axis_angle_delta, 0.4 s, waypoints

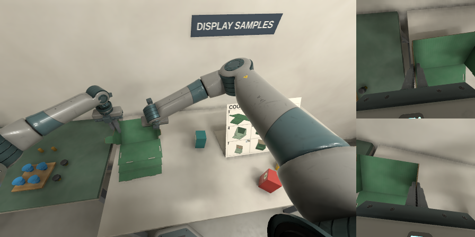R 689 4 90, 53 0 -85, 1 -100 0, 2. L 692 229 92, 7 0 -100, 2 -100 0, 8. Base. Head -11 45. Camera 137 -15 686, 69 -14 -71, -20 -98 0

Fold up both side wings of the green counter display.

right position: -2.0 0.0 0.4; rotation: 0.01 -1.00 0.05 13.1; gripper: 0.0
left position: -1.8 0.0 0.8; rotation: 0.49 -0.86 -0.16 0.4; gripper: 0.9
base: 0.0 0.0 0.0
head: 0.1 0.0
